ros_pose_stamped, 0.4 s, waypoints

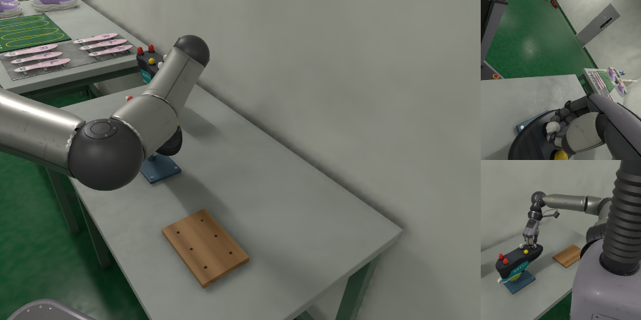R 373 -303 184, 0 -1 -100, 13 99 -1, 8, tips 10 28 104, 20 50 105, 5 47 104, -8 36 47. Base. Camera -194 -743 619, 73 31 -61, 40 -92 2
pose: {position: {x: 0.3732, y: -0.3028, z: 0.1838}, orientation: {x: 0.066, y: 0.998, z: -0.004, w: 0.000}}
gripper: {position: 0.0081}
thumb: {thumb_x: 0.0102, thumb_y: 0.0282, thumb_z: 0.1044}
index: {index_x: 0.0197, index_y: 0.0503, index_z: 0.1051}
middle: {middle_x: 0.0049, middle_y: 0.0475, middle_z: 0.1043}
ring: {ring_x: -0.0081, ring_y: 0.0358, ring_z: 0.0469}
base: {forward: 0.0000, left: 0.0000, turn_left: 0.000}

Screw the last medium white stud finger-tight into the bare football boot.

pose: {position: {x: 0.3708, y: -0.3026, z: 0.1842}, orientation: {x: 0.474, y: 0.881, z: 0.000, w: -0.001}}
gripper: {position: 0.0000}
thumb: {thumb_x: 0.0117, thumb_y: 0.0312, thumb_z: 0.1034}
index: {index_x: 0.0193, index_y: 0.0489, index_z: 0.1046}
middle: {middle_x: 0.0049, middle_y: 0.0467, middle_z: 0.1034}
ring: {ring_x: -0.0081, ring_y: 0.0353, ring_z: 0.0473}
base: {forward: -0.0001, left: 0.0002, turn_left: 0.001}
